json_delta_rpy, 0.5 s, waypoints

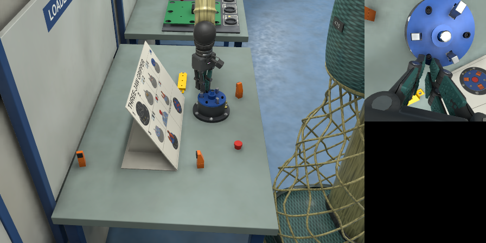R 556 -257 87, 0 0 -100, 86 50 0, 12. Base. Camera 822 989 944, -11 -77 -63, -99 15 0

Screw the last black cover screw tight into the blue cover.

{"arm": {"position": {"x": -11.3, "y": 7.5, "z": 0.6}, "rotation": {"roll": -0.2, "pitch": 0.1, "yaw": 0.0}}, "base": {"forward": -0.1, "left": 0.0, "turn_left": -0.1}}
